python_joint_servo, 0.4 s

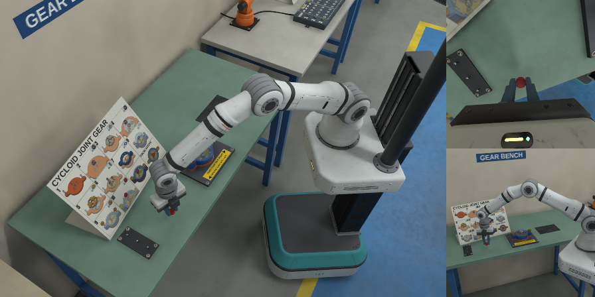R joints -22 58 68 0 54 76, 689 255 68, 0 0 -100, -81 -59 0, 21. Torso joints 580. Base. Camera 543 897 1199, -3 -62 -78, -100 6 0
arm.servo_j([-0.385, 1.011, 1.195, 0.000, 0.936, 1.321])
arm.gripper.move(0.021)
torso.move(0.580)
base.move(0.000, 0.000, 0.000)

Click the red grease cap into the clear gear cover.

arm.servo_j([-0.381, 0.995, 1.208, 0.000, 0.940, 1.313])
arm.gripper.move(0.000)
